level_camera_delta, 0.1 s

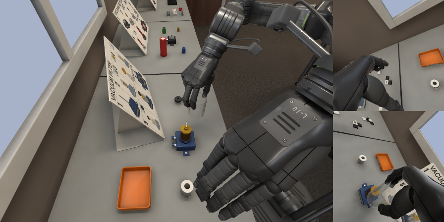R 88 395 402, 0 100 0, -71 -1 -70, 49, tips 15 14 124, 24 78 125, 6 78 125, -11 42 56, -22 42 51. L 95 257 112, 0 100 0, 91 0 42, 96, tips 15 12 123, 21 -106 124, 4 -106 125, -13 -107 122, -28 -104 102. Camera 1457, -2 74 67, 100 3 0

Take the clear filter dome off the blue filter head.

R520510515500500500485t501520496i499488498m500490497r500500500l501500500 L500500500
